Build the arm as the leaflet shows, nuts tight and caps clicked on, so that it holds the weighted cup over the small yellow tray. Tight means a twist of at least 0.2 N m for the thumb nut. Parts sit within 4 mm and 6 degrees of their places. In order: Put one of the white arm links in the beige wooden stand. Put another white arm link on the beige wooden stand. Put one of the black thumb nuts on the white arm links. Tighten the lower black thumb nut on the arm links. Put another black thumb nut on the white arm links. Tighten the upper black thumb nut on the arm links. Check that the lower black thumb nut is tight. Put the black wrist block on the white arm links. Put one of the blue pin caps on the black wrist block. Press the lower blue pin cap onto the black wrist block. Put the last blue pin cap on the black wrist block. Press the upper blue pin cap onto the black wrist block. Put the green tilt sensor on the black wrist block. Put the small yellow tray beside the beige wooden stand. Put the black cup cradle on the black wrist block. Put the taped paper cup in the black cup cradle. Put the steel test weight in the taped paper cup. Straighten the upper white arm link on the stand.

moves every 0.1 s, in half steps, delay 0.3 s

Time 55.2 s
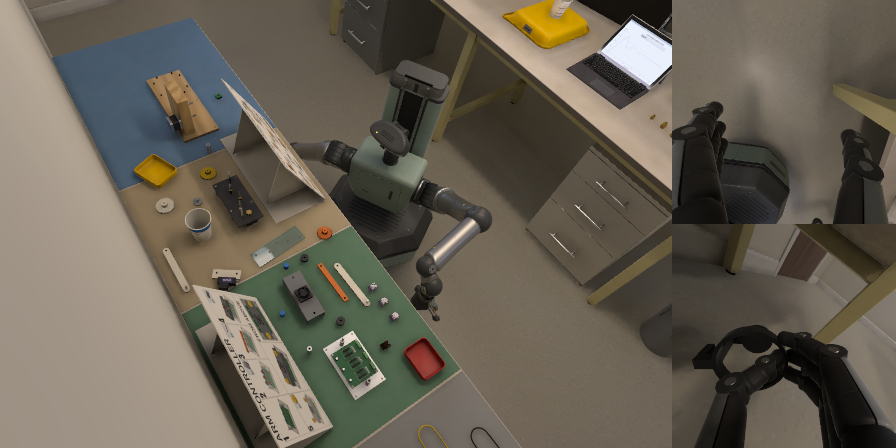C558 R385999627418526551530442576000t500494644i523502645m500508647r477504645e483957645 L615924423500600500410500457126t500576645i523426647m500426647r477426647e660847483

R529494550496504501500e525482538
R533494557493506504500e529478542
R541494570492506506500e540478547
R548496580490508504500e553476551
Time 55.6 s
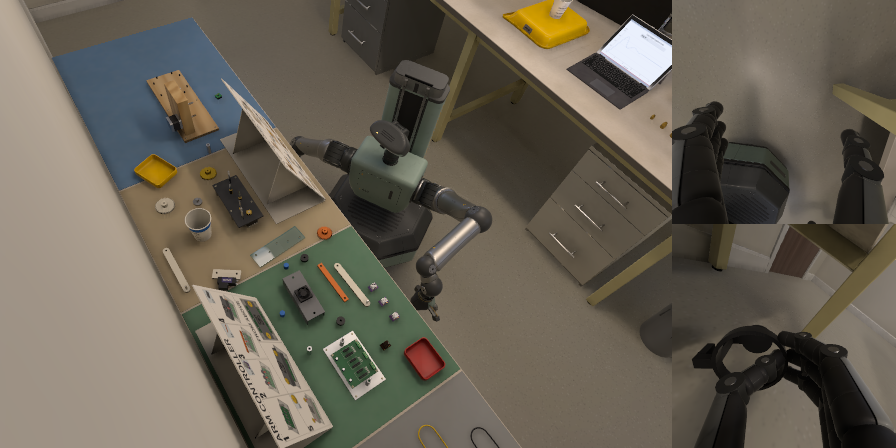C558 R391999637419526553532444577000t500494644i523502645m500508647r477503644e488954652 L615924423500600500410500457126t500576645i523426647m500426647r477426647e660847483

R554498585492508503500e572486550
R554500583492508503500t500520489e597508541
R555502581493510502500e612526525
R561500581496512501500e615532511
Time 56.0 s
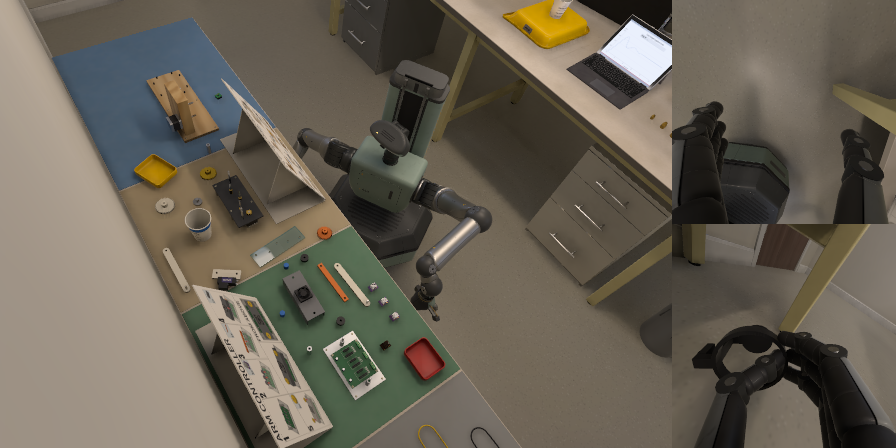C558 R400999653421527555538451578000t500494644i523502645m500508647r477503644e497949663 L615924423500600500410500457126t500576645i523426647m500426647r477426647e660847483

R565500577503512497500e605532498
R568502571511512491500e593534487
R573498565522512483500e575526486
R573494557531512477500e559524482
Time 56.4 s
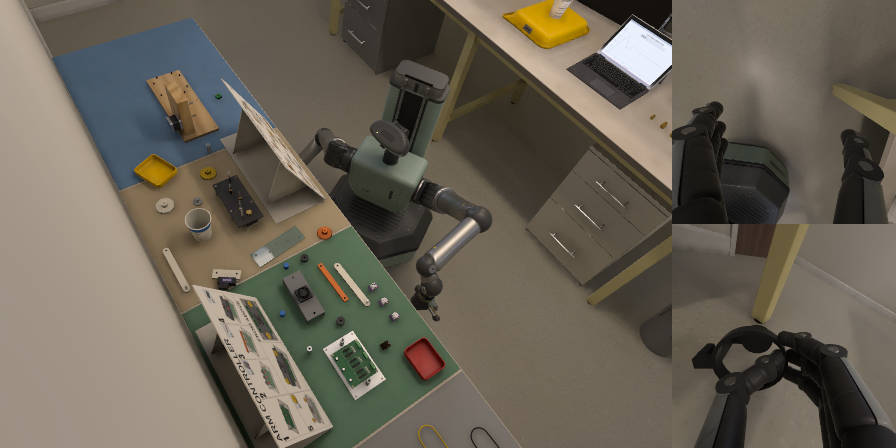C558 R413999670425529560544454577000t500493644i523502645m500508647r477503644e519953668 L615924423500600500410500457126t500576645i523426647m500426647r477426647e660847483

R560490544527510481500e546524478
R543490533517510488500e536524477
R522494518508506494500e518516484
hold
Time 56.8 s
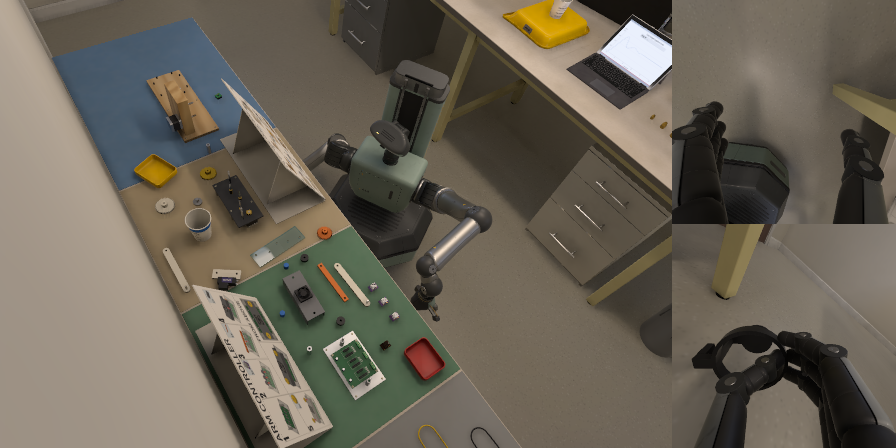C558 R426999683433528569543438566000t500493644i523502645m500508647r477503644e536958666 L615924423500600500410500457126t500576645i523426647m500426647r477426647e660847483

hold
hold
hold
hold
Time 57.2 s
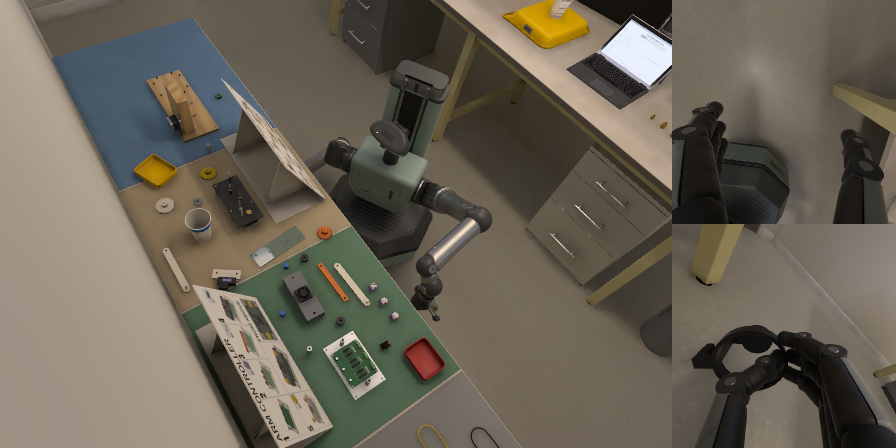C558 R432999687438526574542431559000t500493644i523502645m500508647r477503644e541961663 L615924423500600500410500457126t500576645i523426647m500426647r477426647e660847483

hold
R499500499
hold
R500500500
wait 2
R500496500 L500496500
R500490500e500490500 L501490501e500492500
R501482501e500482500 L501482501e500482500
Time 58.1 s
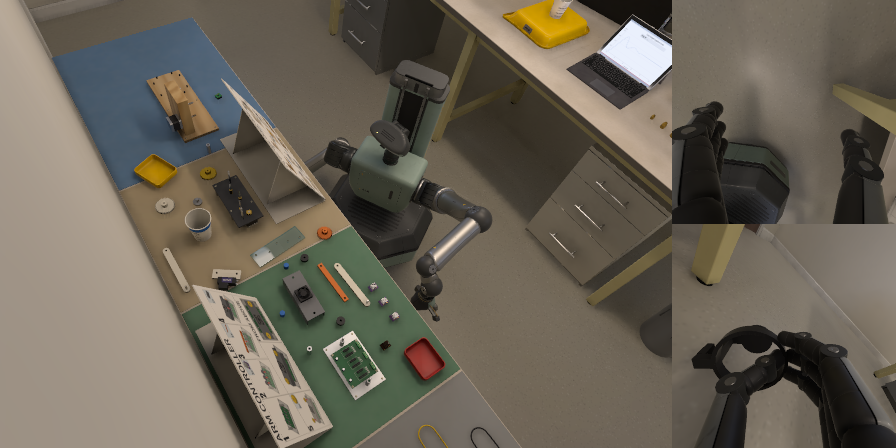C558 R432999687438526574542431559000t500493644i523502645m500508647r477503644e541962662 L615924423500600500410500457126t500576645i523426647m500426647r477426647e660847483

R501476501e500476500 L500476500e500476500
R500472500t500519490r500490495e500470500 L500470500e499472499
R500466500e499464499 L501464501e501466499
R500458500e500460500 L501458501e500460500
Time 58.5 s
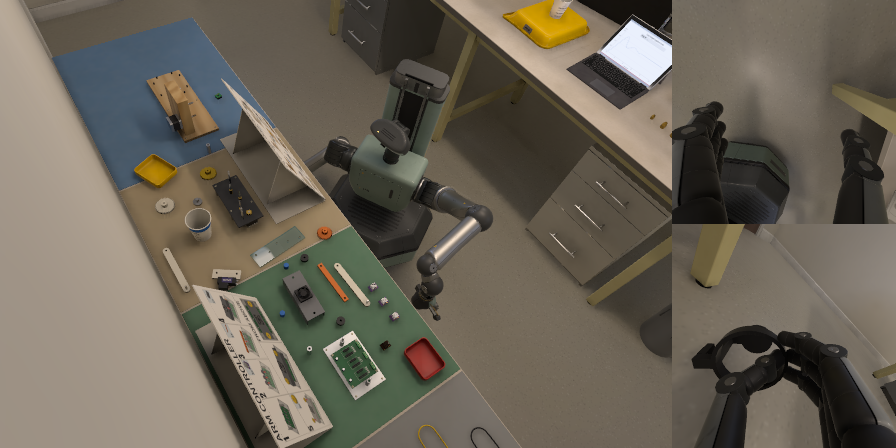C558 R432999687438526574542431559000t500493644i523502645m500508647r477503644e541960663 L615921423500600500410500457126t500576645i523426647m500426647r477426647e660845483

R500454500e501458501 L500454500e499458501
R500446500e500456503 L500446500e494454503
R500452500e501458501 L501450501e496456501
R500454500e500458500 L501454501e499458501
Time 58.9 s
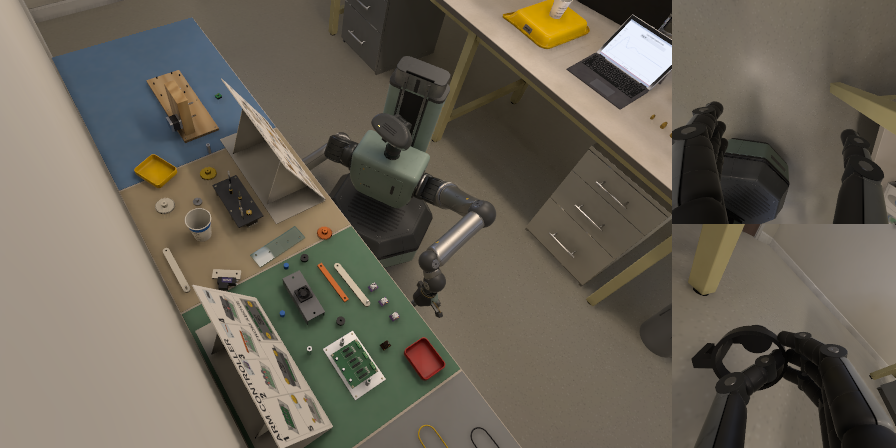C558 R432993687438526574542431559000t500493644i523502645m500508647r477503644e541952663 L616913423500600500410500457126t500576645i523426647m500426647r477426647e660838483

R500458500e500460500 L500460500e500460500
R500460500e500460500 L500460500e499460499
R500458500e500460500 L501458501e500460500
R500462500e500462500 L500460503e501462499
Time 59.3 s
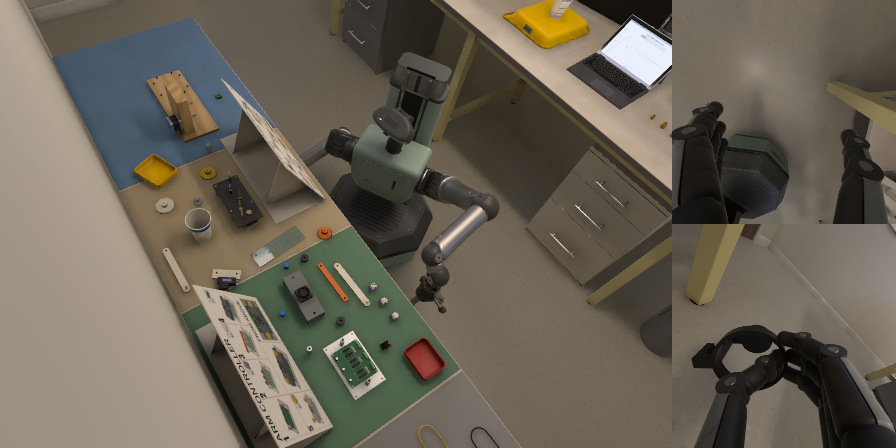C558 R432984687438526574542431559000t500493644i523502645m500508647r477503644e541943663 L616904423500600500410500457126t500576645i523426647m500426647r477426647e659828484

R501458501e500460500 L500458503e500460500
R500460500e500460500 L501460501e499460499
R499460501e499460499 L500460500e500460500
R500460500e500460500 L500460500e499460499
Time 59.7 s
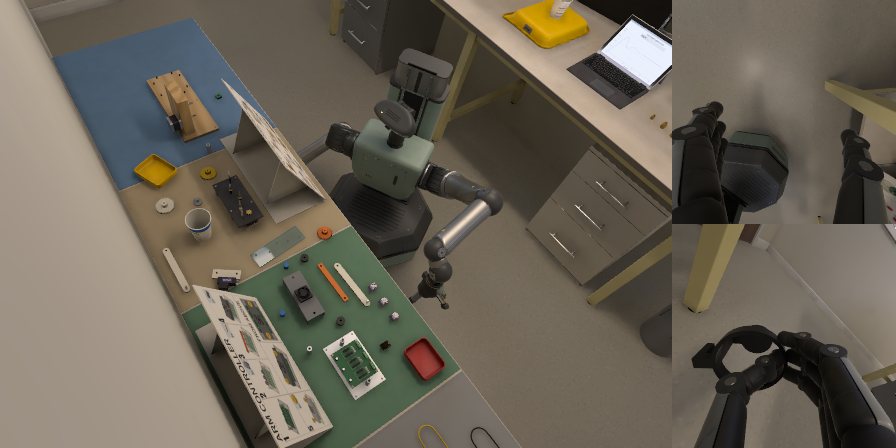C558 R432975687438526574542431559000t500493644i523502645m500508647r477503644e541934663 L615895423500600500410499457126t500576645i523426647m500426647r477426647e659819484

R500458500e500460500 L501458501e500460500
R501460501e500460500 L501460501e500460500
R501460501i500492496m500482491r500490494e500460500 L501460501e500460500
R500460500e500460500 L501460501e500460500
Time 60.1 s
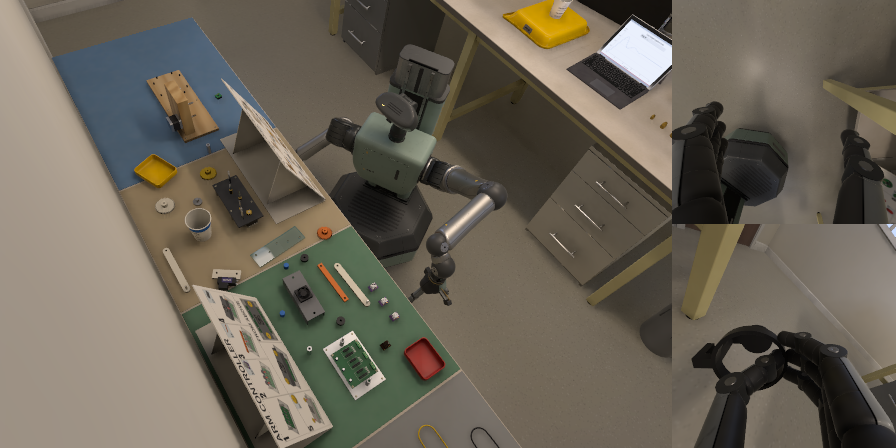C558 R432966687438526574542431559000t500493644i523502645m500508647r477503644e541925663 L615885423500600500410500457126t500576645i523426647m500426647r477426647e659811483

R500460500e499460499 L500458500e500460500
R500458500e500460500 L500456500e499460499
R500458500e500460500 L501456501e499460499
R501458501e500460500 L501458501e500460500
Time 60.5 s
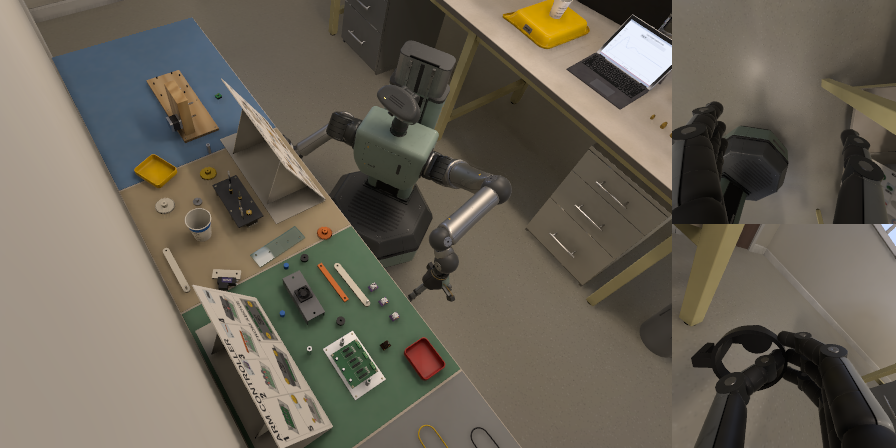C558 R432957687438526574542431559000t500493644i523502645m500508647r477503644e541916663 L615877423500600500410500457126t500576645i523426647m500426647r477426647e659802484

R501460501e500460500 L501460501e500460500
R500460500e500460500 L501460501e500460500
R500460500e500460500 L501458501e500460500
R500460500e500462500 L500460500e499462499
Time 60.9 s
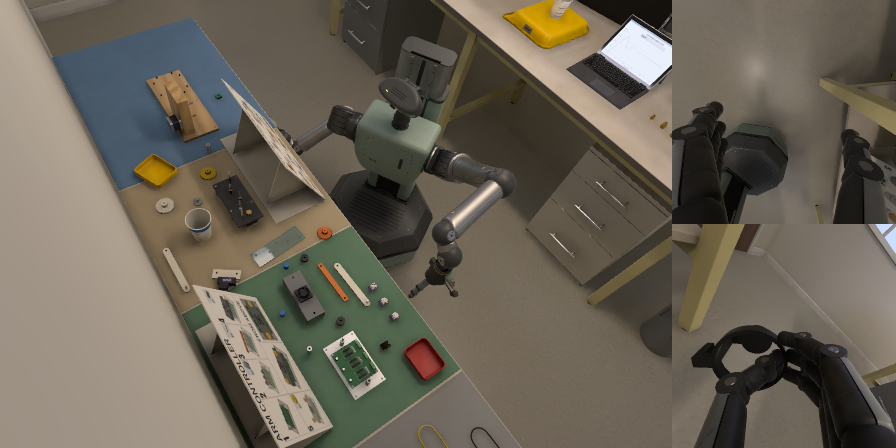C558 R432948687438526574542431559000t500493644i523502645m500508647r477503644e541908663 L615868423500600500410500457126t500576645i523426647m500426647r477426647e659793484

R501460501e500462500 L500460500e499462499
R501458501e500460500 L501458501e500460500
R501460501e500460500 L501458501e500460500
R500458500e500460500 L501458501e500460500
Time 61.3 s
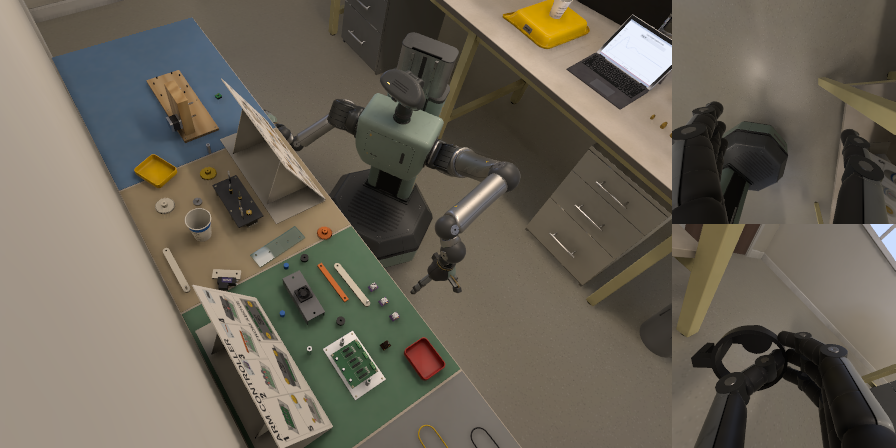C558 R432939687438526574542431559000t500493644i523502645m500508647r477503644e541899663 L615859423500600500410500457126t500576645i523426647m500426647r477426647e659784483

R500462500e499462499 L501462501e500462500
R500460500e499462499 L501460501e500460500
R500460500e500460500 L501460501e500460500
R501458501e500458500 L500456500e499458499
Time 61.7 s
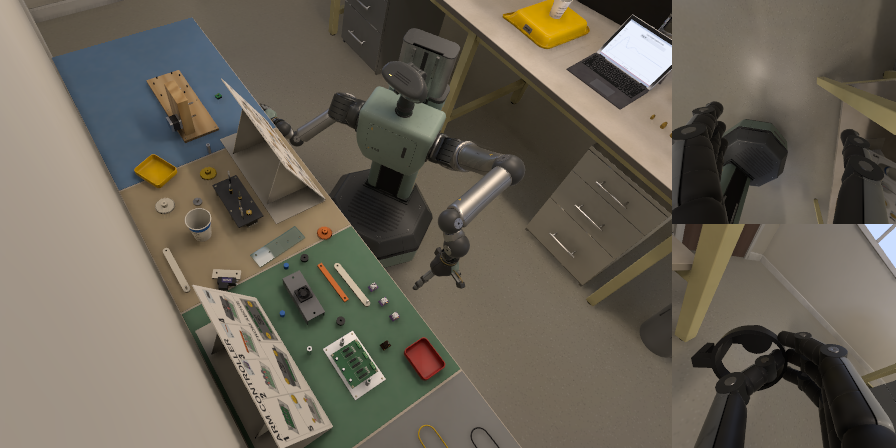C558 R432931687438526574542431559000t500493644i523502645m500508647r477503644e541890663 L615851423500600500410500457126t500576645i523426647m500426647r477426647e659776483

R500456503e500458500 L501456501e499458499
R500458503e500458500 L501458501e500460500
R500458500e500460500 L501458501e500460500
R500458500e500460500 L500458503e500460500
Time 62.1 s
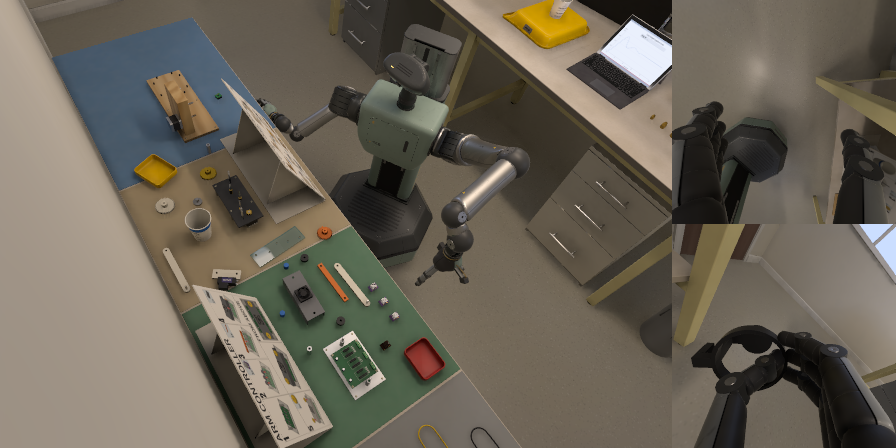C558 R432922687438526574542431559000t500493644i523502645m500508647r477503644e541882663 L615842422500600500410499457126t500576645i523426647m500426647r477426647e659767483

R500460500e500460500 L500458503e500460500
R501462501e500460500 L501460501e499460499
R501462501i500491496r500491496e499460499 L501462501e500460497
R501468501e499462496 L501470501e503464497
